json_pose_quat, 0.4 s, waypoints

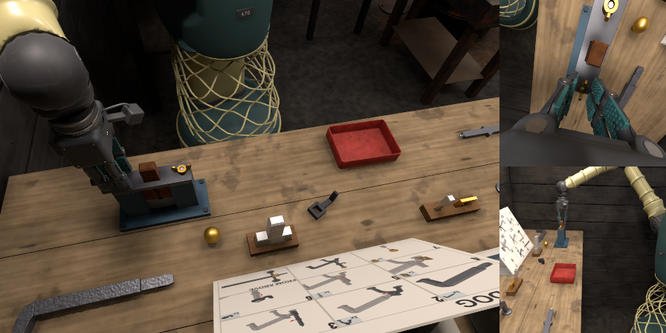R 695 -491 148, 0 0 -100, 97 -23 0, 26. Base. Camera 1058 -406 629, -48 25 -84, 43 90 1
{"arm": {"position": [0.695, -0.491, 0.148], "rotation": [0.002, 0.784, 0.621, 0.001], "gripper": 0.026}, "base": [0.000, 0.000, 0.000]}

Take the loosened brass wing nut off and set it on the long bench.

{"arm": {"position": [0.695, -0.491, 0.160], "rotation": [0.001, 0.875, 0.484, 0.001]}}
